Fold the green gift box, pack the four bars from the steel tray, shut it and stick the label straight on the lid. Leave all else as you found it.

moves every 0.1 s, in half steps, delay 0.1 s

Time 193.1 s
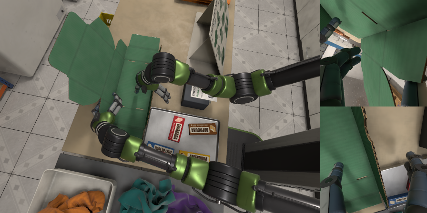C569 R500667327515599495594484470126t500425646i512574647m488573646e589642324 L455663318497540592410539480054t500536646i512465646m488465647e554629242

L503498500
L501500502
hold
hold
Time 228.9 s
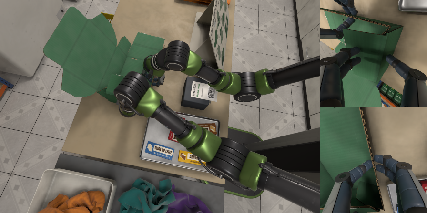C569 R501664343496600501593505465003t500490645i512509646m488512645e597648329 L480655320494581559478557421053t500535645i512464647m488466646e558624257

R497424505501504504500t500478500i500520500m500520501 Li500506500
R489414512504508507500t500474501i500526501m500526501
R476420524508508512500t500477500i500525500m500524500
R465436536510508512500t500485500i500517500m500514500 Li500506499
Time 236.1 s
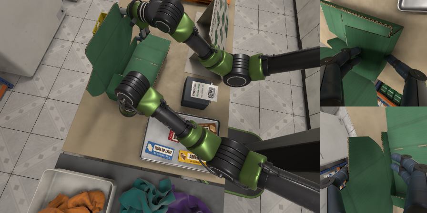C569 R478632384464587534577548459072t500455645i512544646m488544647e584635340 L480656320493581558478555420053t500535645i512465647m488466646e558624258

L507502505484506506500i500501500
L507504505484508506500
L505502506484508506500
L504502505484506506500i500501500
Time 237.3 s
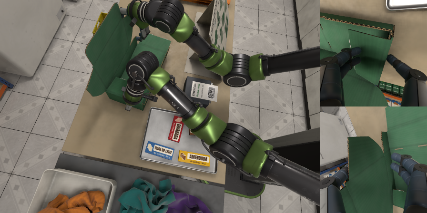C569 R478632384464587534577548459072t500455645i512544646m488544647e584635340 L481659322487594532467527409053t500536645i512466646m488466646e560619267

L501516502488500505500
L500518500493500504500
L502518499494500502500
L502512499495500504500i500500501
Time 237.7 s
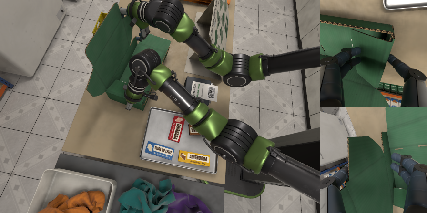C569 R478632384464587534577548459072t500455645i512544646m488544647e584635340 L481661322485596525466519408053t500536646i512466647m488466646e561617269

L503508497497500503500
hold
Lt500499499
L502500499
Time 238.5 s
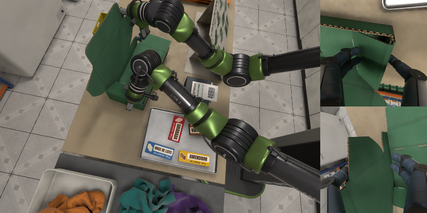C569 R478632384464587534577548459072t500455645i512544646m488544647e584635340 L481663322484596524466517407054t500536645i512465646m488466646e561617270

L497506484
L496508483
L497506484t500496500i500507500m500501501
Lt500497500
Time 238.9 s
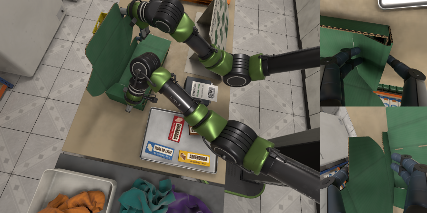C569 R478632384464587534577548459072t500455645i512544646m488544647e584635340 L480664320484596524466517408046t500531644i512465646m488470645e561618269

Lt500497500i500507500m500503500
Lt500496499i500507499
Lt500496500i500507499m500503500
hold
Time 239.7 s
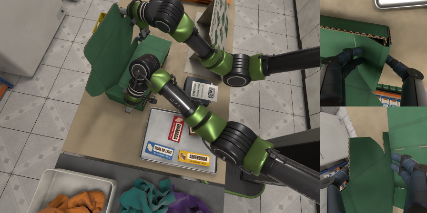C569 R478632384464587534577548459072t500455645i512544646m488544647e584635340 L480664319484596524466517407040t500528645i512469647m488473646e561619268

L499502490
L500502487
L498502486t500497500i500506499
L498502489
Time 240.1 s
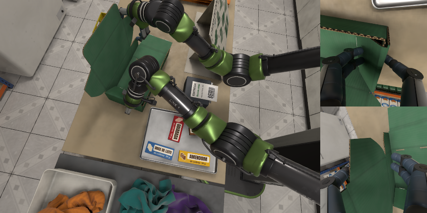C569 R478632384464587534577548459072t500455645i512544646m488544647e584635340 L480665318484596524466517407037t500526644i512471646m488474646e561620267

L499502493m500503500
L500500494m500504500
L502500496t500498500i500506499
Lt500497500
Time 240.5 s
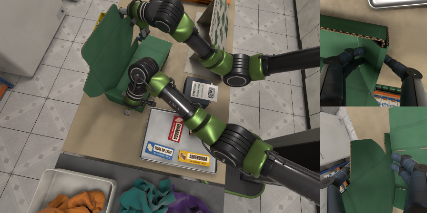C569 R478632384464587534577548459072t500455645i512544646m488544647e584635340 L479665317484596524466517407034t500525644i512472646m488475646e561620267

Lm500504499
Lt500496499i500505499
Lt500495499i500506499m500505499
Li500507499m500506499
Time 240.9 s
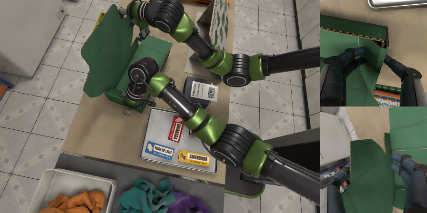C569 R478632384464587534577548459072t500455645i512544646m488544647e584635340 L479666317484596524466517407033t500524644i512473646m488476646e561620267

Lt500494499i500507499
Lt500493498i500508498m500507498
Lt500491498i500508498m500507498
Lt500491497i500508498m500507498
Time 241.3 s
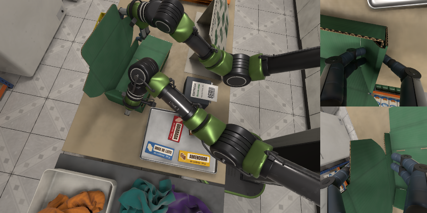C569 R478632384464587534577548459072t500455645i512544646m488544647e584635340 L479666317484596524466517407028t500523644i512477646m488478646e561620267

Lt500490497i500508498m500507498
Lt500491497i500508498m500508498
Lt500491498i500508498m500509498
Lt500491498i500509498m500510498
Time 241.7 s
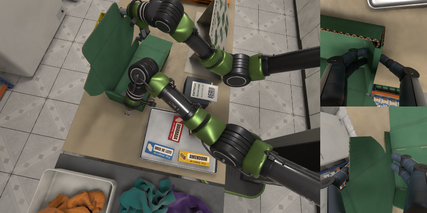C569 R478632384464587534577548459072t500455645i512544646m488544647e584635340 L479666317484596524466517407020t500518643i512481645m488481645e561621267

Rt500499500 Lt500491497i500508498m500510497
Lt500490497i500509498m500510497
Lt500489496i500509497m500511496
Lt500488496i500510497m500512496
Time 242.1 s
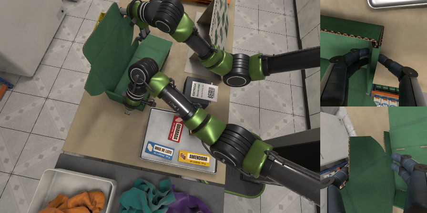C569 R478632384464587534577548459073t500454645i512544646m488544647e584635340 L479666317484596524466517407015t500516643i512484645m488484645e561621267

Lt500487495
Lt500486495i500511496m500513495
Rt500501500 Lt500485494i500512496m500514495
Li500513495m500515494
Lt500484493i500514495m500516494
hold
Lt500482492i500515494m500517493
hold
Lt500481491i500516493m500518492
hold
Lt500479490i500517493m500519492
hold
Lt500478489i500518492m500520491
hold
Lt500477488i500519492m500521490
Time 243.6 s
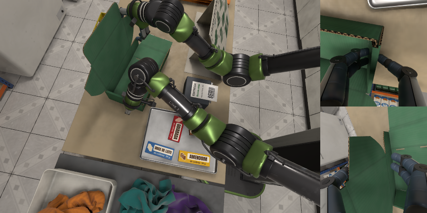C569 R478632384464587534577548459072t500454645i512544646m488544647e584635340 L479666317484596524466517407013t500515643i512484645m488485646e561621267

hold
Lt500476487i500520491m500522489
hold
Lt500477489i500519492m500521491
L503500497t500479491i500517493m500519492
L503504497t500481492i500516494
L503510497t500482492i500515494m500517493
L502514496t500483492
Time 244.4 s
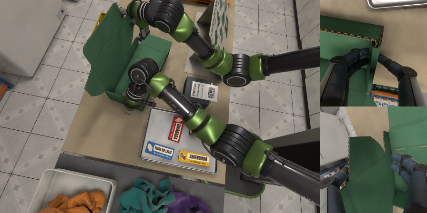C569 R478632384464587534577548459072t500455645i512544646m488544647e584635340 L479666317484596524466517407013t500515643i512484645m488485646e561621267

L502518496t500483493i500514495m500516493
L502524496t500484493
L502530499
L502536499t500484493m500515495
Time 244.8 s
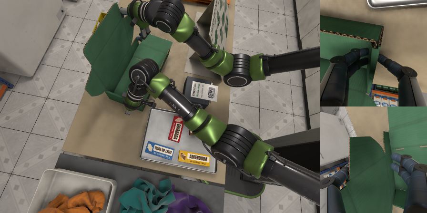C569 R479631384464587534577548459072t500455645i512544646m488544647e584635340 L479667317483596524466518408013t500514643i512484645m488484645e561621266

R499500498 L502540499
L503544500m500514495
L502546499
L502548499
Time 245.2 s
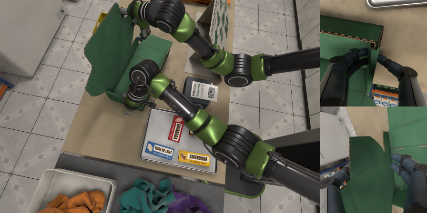C569 R479631384464587534577548459072t500455645i512544646m488544647e584635340 L479667317483595525466518408013t500514642i512483645m488484645e561620266

hold
hold
L503546500
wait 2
Lt500489497i500514497m500514497
Lt500491498i500512497m500512497
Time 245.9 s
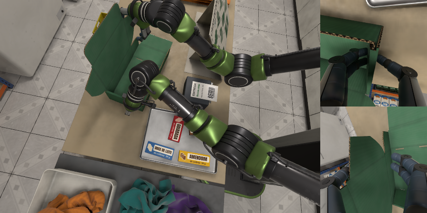C569 R479631384464587534577548459072t500455645i512544646m488544647e584635340 L479667317483595525466518408014t500513641i512482645m488482645e561620266

Lt500492499i500511498m500511498
Lt500492498i500511497m500511497
Lt500492498i500510498m500510498
L506530500t500492498
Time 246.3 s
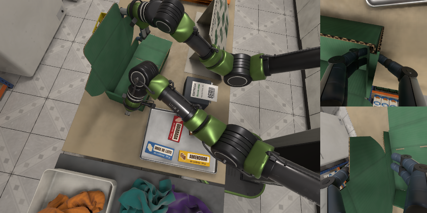C569 R478631384464587534577548459072t500455645i512544646m488544647e584635340 L479669317483595525466518408017t500515643i512481646m488481645e561621266

Lt500493498
L504532499
L506530498i500510498m500510498
hold
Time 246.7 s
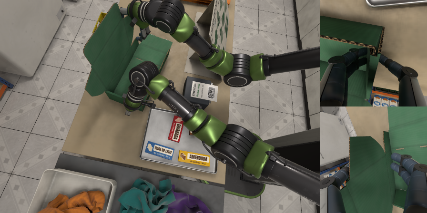C569 R478631384464587534577548459072t500455645i512544646m488544647e584635340 L479670318483595525466518408018t500516643i512481646m488481646e561620267

Li500509498m500509498
hold
Lt500493498
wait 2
L505524496t500485494i500515495m500515495
L506522495t500476488i500523491m500523491
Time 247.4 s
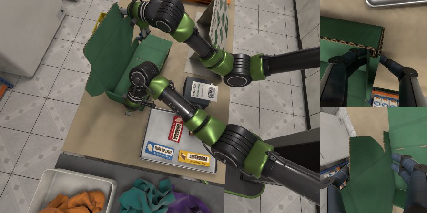C569 R478631384464587534577548459072t500455645i512544646m488544647e584635340 L479671318483595525466518408019t500516643i512481646m488481646e561621266

L506518495t500474487i500525490m500525490
L508516493
L506512495
L506510495
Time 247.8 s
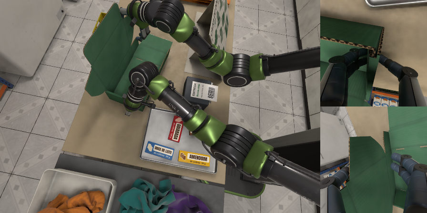C569 R478632384464587534577548459072t500455645i512544646m488544647e584635340 L479671317483595525466518408016t500515643i512482646m488482645e562621266

L506508495
L505506493
hold
Lt500475487i500520492m500520492
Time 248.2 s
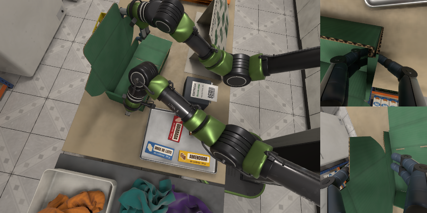C569 R478632384464587534577548459072t500455645i512544646m488544647e584635340 L479671317484596524466518408012t500514642i512485645m488485645e562621266

hold
Li500516493
hold
Li500515494m500517493
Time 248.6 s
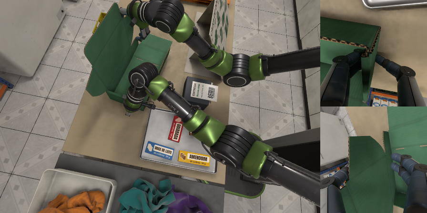C569 R478631384464587534577548459072t500455645i512544646m488544647e584635340 L479671317484596524466517407003t500509641i512490644m488489644e562621266

hold
hold
hold
L504506499498500501500
L503510500496500501500
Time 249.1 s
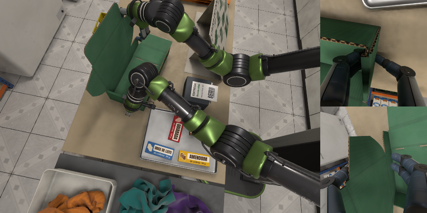C569 R478631384464587534577548459072t500455645i512544646m488544647e584635340 L479671317484596524466517407003t500509641i512490644m488489644e562621266

L504516499496500501500
L504520499496500501500
L504524499496500501500
Rt500499500 L504528499494500500500
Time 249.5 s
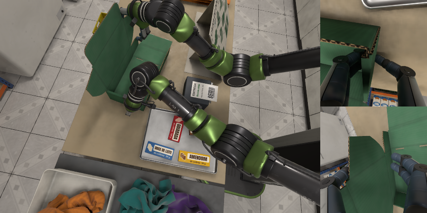C569 R478631384464587534577548459072t500455645i512544646m488544647e584635340 L479671317483596522466515407003t500509641i512489644m488488644e562621267

L504532499494500500500t500481490i500517492m500518492
L504534499
hold
hold
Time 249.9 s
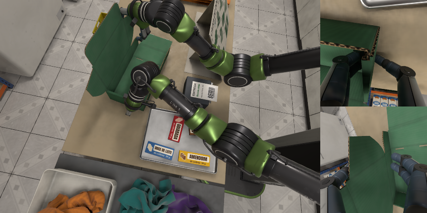C569 R479631384464587534577548459073t500454645i512544646m488544647e584635340 L479672317481596520466513407003t500508640i512489644m488488644e562620267

Rt500501500
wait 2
R494494505t500508500i500491500m500492500 L506524498502500496500
R489486509t500501500i500488500m500488500 L506516498503500495500
R485480513t500499500i500488500m500488500 L506508498506500495500
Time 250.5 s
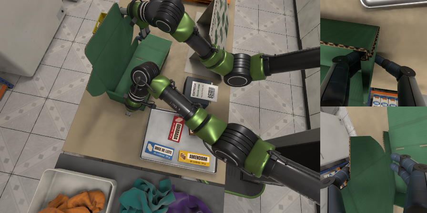C569 R478631384464587534577548459065t500458646i512540647m488540647e584635340 L479672317482596521466514407003t500508640i512489644m488488644e562620267

R486476512t500496500i500488500m500488500 L506502498506500495500
Rt500505500i500499500m500499500 L504500489
Rt500516498i500495498m500495498 L503502479502498499500
Rt500507500i500495500m500495500 L499502469
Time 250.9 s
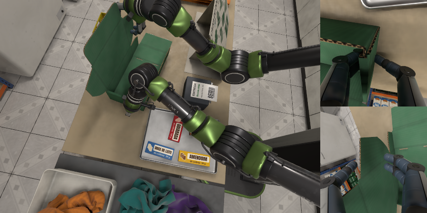C569 R475628387464587534578548459054t500459646i512530647m488530647e581632342 L479671316484596524466518408003t500508640i512488644m488488645e562622266

R503496497t500509500i500496500m500495500 L494502460500496500500
Rt500504501i500497501 L489502451
R500498497 L485502446500496500500
R498498491t500505500 L483502441
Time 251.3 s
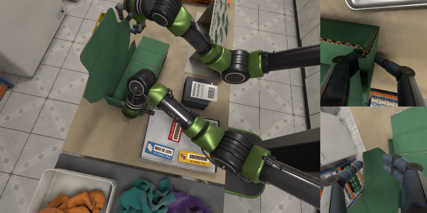C569 R476628387464587534577548459039t500469646i512525646m488525646e581632342 L477671309484596524468518407003t500508640i512488645m488488645e562625262

R497498481496498498500t500508498i500495499m500494499 L483502435500496500500
R495500470493496498500t500516495i500488497m500488497 L485502431499496498500
R492502457490494495500t500501500i500501500m500501500 L486502425
R486510444490492495500t500496502 L484502427500496500500i500519491m500520491
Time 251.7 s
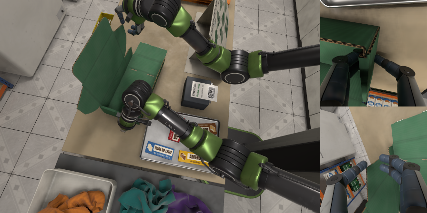C569 R475628383464588531578546459020t500481643i512518645m488518645e580631341 L474671298483596523469518406003t500508640i512488645m488487645e562629257

R481520435490490495500 L483502425500494500500
R478530429490490495500 L483502425500494500500
R478534429492490494500 L484502424
R480536430492490494500 L484502427500496500500
